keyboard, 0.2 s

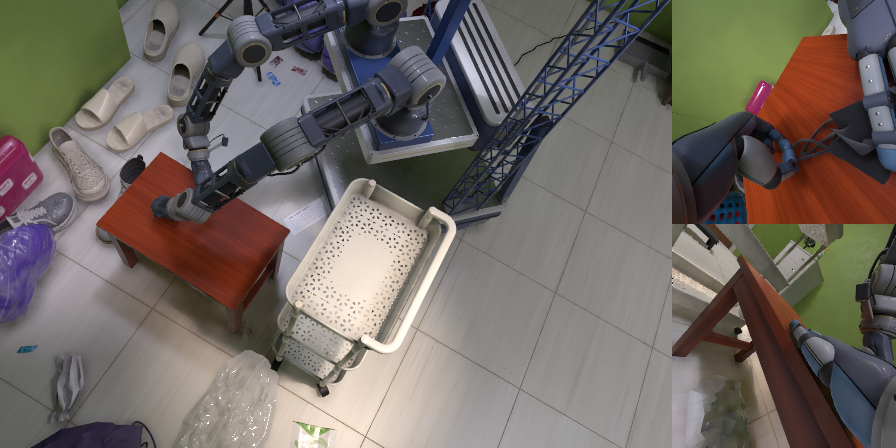R -137 1537 765, 13 92 -36, 20 -38 -90, 27, tips 46 87 62, 22 122 80, 4 131 83, -15 124 78. L -245 1490 668, -6 99 -8, 85 0 -53, 0, tips 14 -32 91, 16 -42 92, 5 -38 54, -8 -36 48. Camera 1842, 14 90 41, 99 -16 0

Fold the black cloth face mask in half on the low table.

R> f1 x3 index 0 -2 1 middle -1 -1 2 ring 0 -1 1
